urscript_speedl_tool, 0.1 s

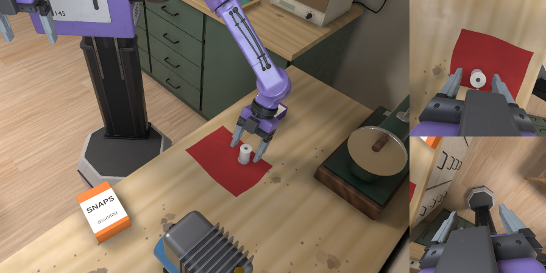R -400 441 687, 0 100 0, -100 0 2, 94. L 148 711 572, -23 94 -26, -75 0 66, 70. Camera 763, 3 75 66, 100 -4 0

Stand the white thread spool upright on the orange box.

speedl(in_tool([0.000, 0.000, 0.000, 0.00, 0.00, 0.00]), a=5) # right
rq_move(0) # right
speedl(in_tool([-0.005, -0.003, 0.009, 0.00, 0.00, 0.00]), a=5) # left
rq_move(66) # left
